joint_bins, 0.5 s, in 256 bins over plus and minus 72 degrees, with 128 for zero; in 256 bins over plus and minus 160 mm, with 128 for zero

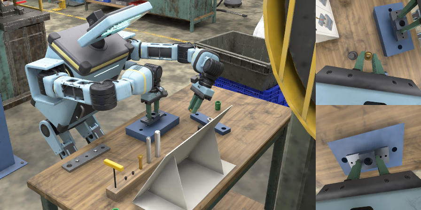R joints 125 9 -91 104 -84 88 -83, 408 33 81, 0 0 -100, -6 -100 0, 42. L joints 119 27 -83 70 115 -90 -76, 575 109 119, -24 -41 -88, -87 50 0, 22. Torso joints 380. Base. Camera 1330 -1248 940, -51 73 -46, 82 57 -1

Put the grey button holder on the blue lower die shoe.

127 128 127 128 127 128 128 74 128 128 128 128 128 128 128 1 128 128 128 128
